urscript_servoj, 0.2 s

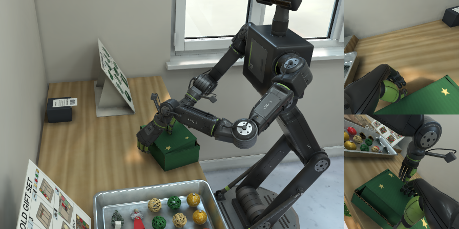R joints 36 6 -56 108 6 -85 40, 458 74 903, 15 6 -99, 91 39 16, 95, tips 10 -24 118, 21 87 125, 4 86 125, -13 86 121, -27 89 109. L joints 55 28 -58 80 47 -70 64, 592 111 872, -15 -38 -91, -94 -22 24, 6, tips 15 -36 125, 21 -57 126, 4 -58 126, -12 -58 122, -28 -60 109. Torso joints 441. Base. Camera 802 1416 1791, -20 -84 -51, -98 22 2
servoj([0.6295, 0.1038, -0.9786, 1.8790, 0.1034, -1.4763, 0.6932]) # right
rq_move(2) # right
set_thumb([0.010, -0.024, 0.118]) # right
set_index([0.021, 0.087, 0.125]) # right
set_middle([0.004, 0.086, 0.125]) # right
set_ring([-0.013, 0.086, 0.121]) # right
set_little([-0.027, 0.089, 0.109]) # right
servoj([0.9678, 0.4889, -1.0037, 1.3935, 0.8270, -1.2216, 1.1173]) # left
rq_move(238) # left
set_thumb([0.015, -0.036, 0.125]) # left
set_index([0.021, -0.057, 0.126]) # left
set_middle([0.004, -0.058, 0.126]) # left
set_ring([-0.012, -0.058, 0.122]) # left
set_little([-0.028, -0.060, 0.109]) # left
set_torso([0.441])
set_base([0.000, 0.000, 0.0000])

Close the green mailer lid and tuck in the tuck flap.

servoj([0.6384, 0.0945, -0.9715, 1.8551, 0.1343, -1.5008, 0.6803]) # right
set_thumb([0.010, -0.024, 0.117]) # right
set_index([0.020, 0.087, 0.125]) # right
set_middle([0.004, 0.086, 0.126]) # right
set_ring([-0.013, 0.087, 0.121]) # right
set_little([-0.027, 0.089, 0.110]) # right
rq_move(237) # left
set_thumb([0.015, -0.035, 0.124]) # left
set_index([0.021, -0.058, 0.126]) # left
set_base([0.000, 0.000, -0.0002])
